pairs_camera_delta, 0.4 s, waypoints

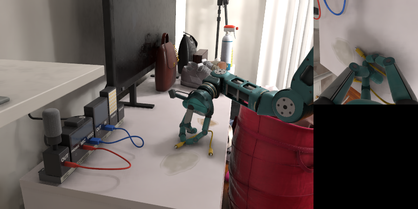R 88 108 875, -37 92 -14, 53 33 78, 15, tips 0 30 107, 8 5 149, -8 5 149. Base. Camera 405, 0 -94 -33

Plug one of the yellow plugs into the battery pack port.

position x=+0 y=-4 z=-2 rotation rx=+0.0 ry=+0.0 rz=-0.1 grip=-4 thumb thumb_x=+0 thumb_y=+0 thumb_z=-1 index index_x=+1 index_y=-5 index_z=-1 middle middle_x=+0 middle_y=-5 middle_z=-1 | base forward=+0 left=+0 turn_left=+0.0
